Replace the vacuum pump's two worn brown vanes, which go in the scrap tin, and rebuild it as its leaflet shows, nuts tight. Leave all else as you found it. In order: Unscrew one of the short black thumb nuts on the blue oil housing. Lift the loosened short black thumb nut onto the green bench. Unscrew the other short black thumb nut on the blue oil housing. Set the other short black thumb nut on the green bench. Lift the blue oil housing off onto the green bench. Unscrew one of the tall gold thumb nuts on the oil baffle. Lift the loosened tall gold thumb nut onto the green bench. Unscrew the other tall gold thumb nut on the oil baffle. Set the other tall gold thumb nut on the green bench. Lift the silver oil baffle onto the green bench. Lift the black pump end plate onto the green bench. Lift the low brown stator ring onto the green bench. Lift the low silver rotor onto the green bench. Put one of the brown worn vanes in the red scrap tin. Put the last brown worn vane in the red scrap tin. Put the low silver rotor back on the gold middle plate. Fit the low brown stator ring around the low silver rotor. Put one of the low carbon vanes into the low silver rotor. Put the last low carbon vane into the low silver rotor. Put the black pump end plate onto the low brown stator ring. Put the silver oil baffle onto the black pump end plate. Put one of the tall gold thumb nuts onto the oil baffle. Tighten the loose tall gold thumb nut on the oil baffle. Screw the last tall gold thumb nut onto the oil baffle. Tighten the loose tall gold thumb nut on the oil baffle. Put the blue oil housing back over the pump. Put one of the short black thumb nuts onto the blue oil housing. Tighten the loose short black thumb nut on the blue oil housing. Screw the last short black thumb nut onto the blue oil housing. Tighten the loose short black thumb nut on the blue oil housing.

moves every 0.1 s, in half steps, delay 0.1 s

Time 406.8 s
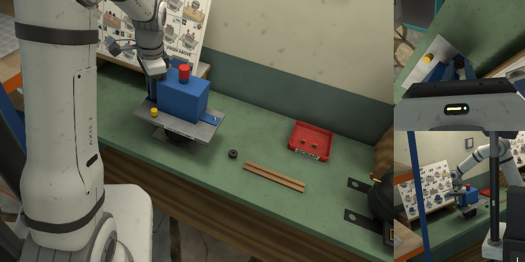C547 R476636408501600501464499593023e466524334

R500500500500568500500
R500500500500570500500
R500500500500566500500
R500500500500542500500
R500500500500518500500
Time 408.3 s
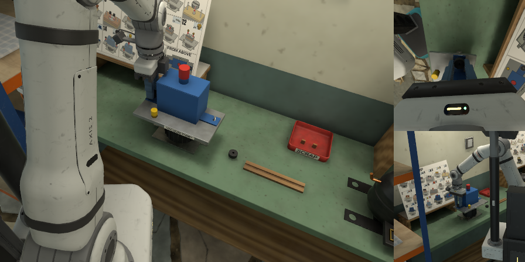C547 R475636410502600500524500597029e466525334

hold
hold
R498482500
R498462500
R500436500
R503416497500498500500
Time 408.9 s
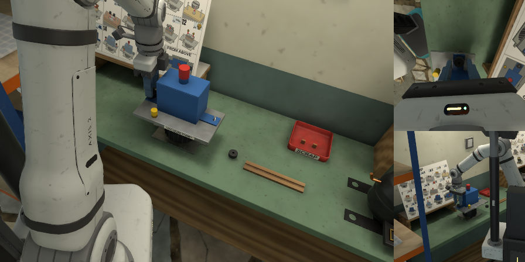C547 R475632410502600500524499597035e466524332

R515398492500486500500
R525392485500470500504
R538404480500448500500
R549424473498428500500
R559446466498412500500
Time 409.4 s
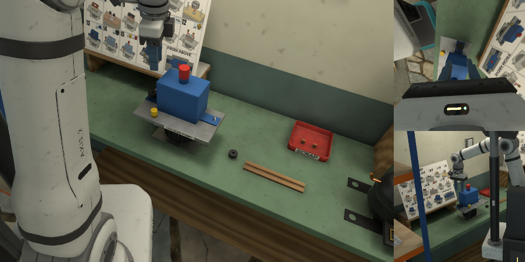C547 R480607407502600501503499600039e465520320

R565464465500404500500
R570478466500400498500
R571488470500398498500
R575500469500398498500
R575510464500398498500
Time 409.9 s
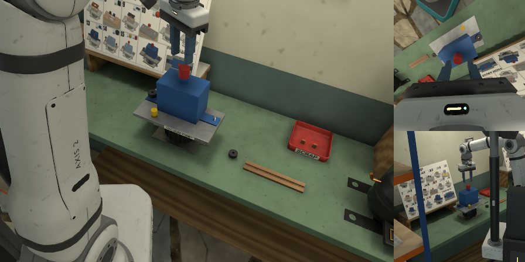C547 R500598397500600502426499567039e467518314

R571520463500398498500
R567530464500398500500
R569544464500400500500
R573556461500400498500
R571570461500400498500
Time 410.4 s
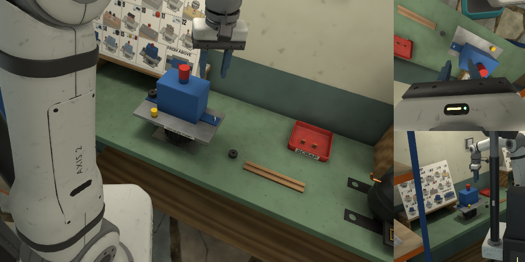C547 R521605388498600502402499480039e472519313

R563584463500404498500
R555602472500416498500
R544618478500430498500
R535626485500450498500
R529624491501468498500
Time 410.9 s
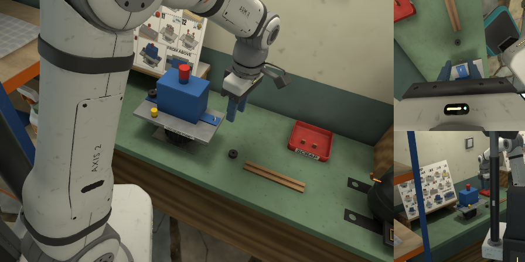C547 R537629382498600500446499416039e482522320

R516606498502484500500
R507586502500494500500
R500558502
R498534499
R497514497
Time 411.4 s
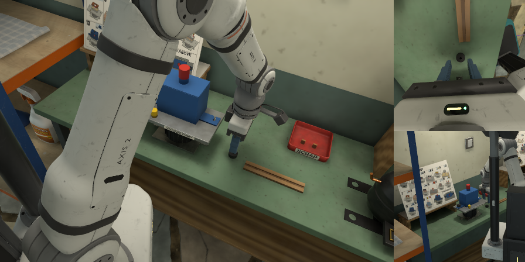C547 R541655381498600500460499409039e494529331

R498506499
hold
hold
hold
R498514499
